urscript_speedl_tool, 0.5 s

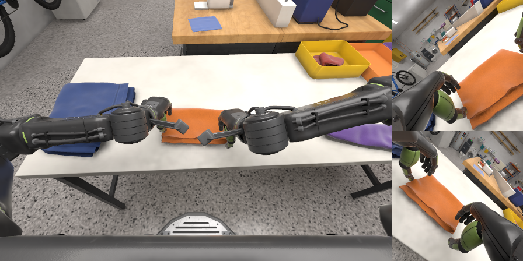R 91 429 279, 0 100 7, -14 -7 99, 46, tips 15 16 125, 21 77 125, 4 77 125, -13 78 122, -28 80 109. L -101 436 344, 3 97 22, -12 22 -97, 45, tips 15 -17 124, 21 -77 125, 4 -77 125, -13 -77 122, -28 -80 109. Base. Head 0 55. Camera 508, 0 82 57, 100 0 0

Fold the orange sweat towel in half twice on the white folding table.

speedl(in_tool([0.000, 0.000, 0.000, 0.00, 0.00, 0.00]), a=5) # right
rq_move(132) # right
set_thumb([0.000, 0.000, 0.000]) # right
set_index([0.000, 0.000, 0.000]) # right
set_middle([0.000, 0.000, 0.000]) # right
set_ring([0.000, 0.000, 0.000]) # right
set_little([0.000, 0.000, 0.000]) # right
speedl(in_tool([-0.006, -0.029, 0.054, 0.02, 0.00, 0.01]), a=5) # left
rq_move(134) # left
set_thumb([0.000, 0.000, 0.000]) # left
set_index([0.000, 0.000, 0.000]) # left
set_middle([0.000, 0.000, 0.000]) # left
set_ring([0.000, 0.000, 0.000]) # left
set_little([0.000, 0.000, 0.000]) # left
set_base([0.000, 0.000, 0.000])
set_head([0.00, 0.00])
